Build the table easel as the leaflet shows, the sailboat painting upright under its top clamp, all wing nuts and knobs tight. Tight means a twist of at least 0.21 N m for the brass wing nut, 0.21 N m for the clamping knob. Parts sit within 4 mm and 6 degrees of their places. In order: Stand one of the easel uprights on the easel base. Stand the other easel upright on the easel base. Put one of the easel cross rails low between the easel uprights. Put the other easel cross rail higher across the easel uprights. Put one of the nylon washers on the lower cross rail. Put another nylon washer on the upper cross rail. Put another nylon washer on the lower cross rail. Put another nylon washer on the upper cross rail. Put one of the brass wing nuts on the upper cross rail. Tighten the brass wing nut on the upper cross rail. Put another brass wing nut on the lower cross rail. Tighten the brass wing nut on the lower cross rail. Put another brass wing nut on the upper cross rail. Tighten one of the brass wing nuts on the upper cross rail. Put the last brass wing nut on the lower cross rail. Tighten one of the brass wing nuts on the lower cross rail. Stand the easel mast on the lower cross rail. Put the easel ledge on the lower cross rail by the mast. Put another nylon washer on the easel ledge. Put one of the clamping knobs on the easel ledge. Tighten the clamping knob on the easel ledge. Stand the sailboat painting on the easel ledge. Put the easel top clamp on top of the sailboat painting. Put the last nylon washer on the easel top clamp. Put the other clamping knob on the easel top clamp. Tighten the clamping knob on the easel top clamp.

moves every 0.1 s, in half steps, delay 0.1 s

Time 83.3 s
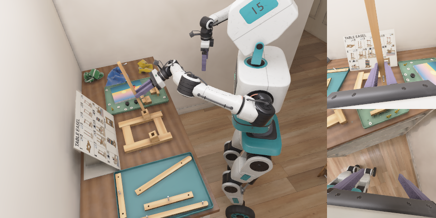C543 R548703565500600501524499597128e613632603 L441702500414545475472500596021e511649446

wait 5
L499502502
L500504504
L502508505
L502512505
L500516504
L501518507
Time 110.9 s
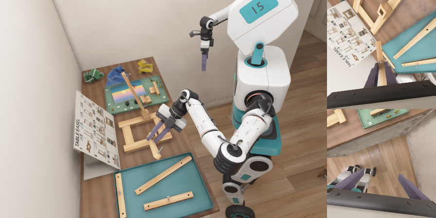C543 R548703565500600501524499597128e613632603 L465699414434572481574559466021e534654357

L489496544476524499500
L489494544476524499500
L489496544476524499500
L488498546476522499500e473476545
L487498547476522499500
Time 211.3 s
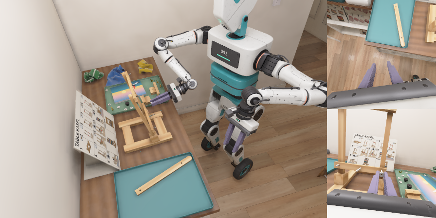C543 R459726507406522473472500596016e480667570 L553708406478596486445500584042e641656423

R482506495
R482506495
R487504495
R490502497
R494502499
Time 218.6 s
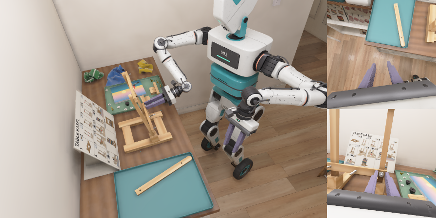C543 R451728505406522473472499596026e479667572 L553708406478596486445500584042e641657423

R533490514500500496500
R527494518504500488500e496482512
R516498526509500482500 Le500496500
R508504533511498474500
R503510538514498469500e489466566
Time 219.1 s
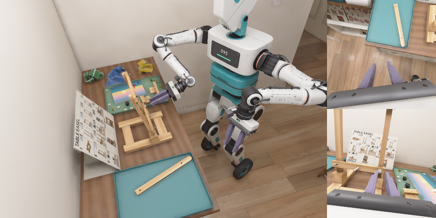C543 R459726509408530474472498596026e479664575 L553708406478596485445500584042e641656423

R498506539514498467500
R500506540514498467500
R500506540513498466500
R500506540514496467500
R499508538516494468500e510474570
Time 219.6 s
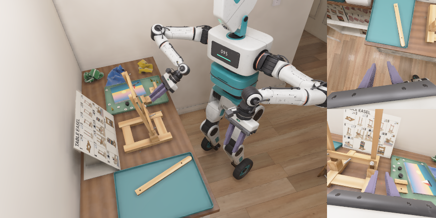C543 R459728520423560478469494595026e477656595 L553708406478596486445500584042e641656423

R494508530517490471500
R486508522517484475500
R478510516516480477500
R476512512517476480500
R474510512518474482500e506490523
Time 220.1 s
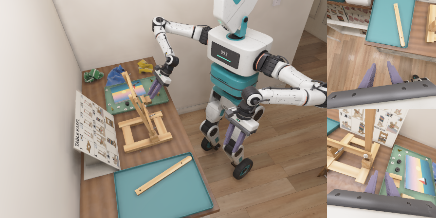C543 R456731528443580481455489589026e479652610 L553708406478596486445500584042e641656423

R473508513518474482500
R475508514519474480500
R475510514519474480500
R473508513518474482500
R472508515518474482500
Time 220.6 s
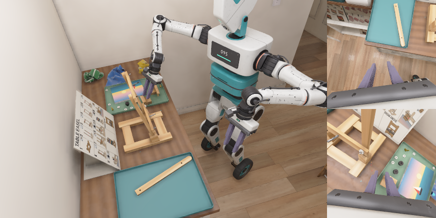C543 R449733531463592485433485573026e480650614 L553708406478596485445500584042e641656423

R471508517519474480500
R472506515516474481500
R474508512515472483500
R473512509513470487500
R472516502509468491500
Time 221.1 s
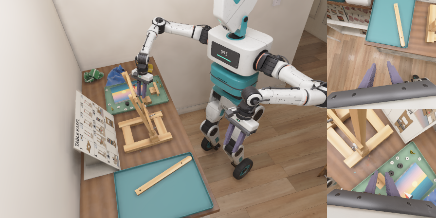C543 R442735535483598494415489551026e478652608 L553708406478596485445500584042e641656423

R471518496507466495500
R471520495505464494500e495512466
R471520495504464496500
R470520494504464497500
R470522494504464496500
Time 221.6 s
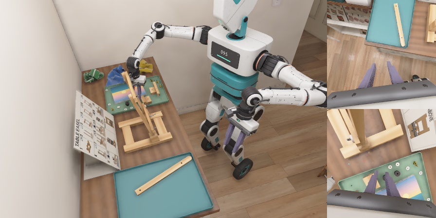C543 R434740534492600496402493521026e477657599 L553708406478596486445500584042e641656423

R469524495504464496500
R469522495504464497500
R468520497504466497500
R471518496504470497500
R478514495504476497500
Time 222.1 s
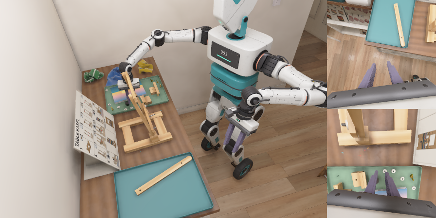C543 R425746533498600498401497487026e476664588 L553708406478596485445500584042e641656423

R486508497501484498500
R494504499
hold
R498500499
hold
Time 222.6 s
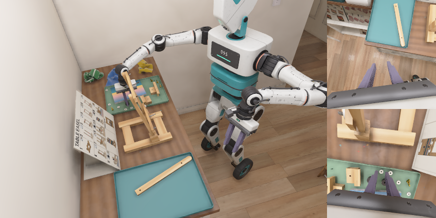C543 R422748532500600499403500475026e477668582 L553708406478596485445500584042e641656423

hold
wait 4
R502506501
R501514503
R501524503
R501528503
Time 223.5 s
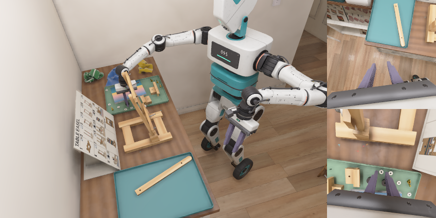C543 R422750533499600499403499475026e477668582 L553708406478596486445500584042e641656423

R499526502
R498522499
R501518498
R503514499
R502506501
